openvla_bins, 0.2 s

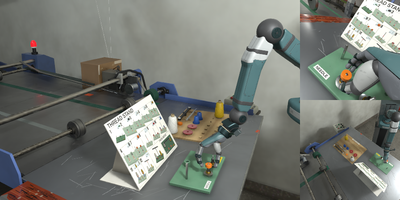R 245 267 1333, -4 100 0, -98 -4 18, 39, tips 14 20 124, 24 73 125, 7 74 125. Base. Camera 757, -2 -95 -32

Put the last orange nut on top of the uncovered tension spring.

126 106 130 129 130 128 99 128 128 128 128 128 128 128 128 128 128 128 128
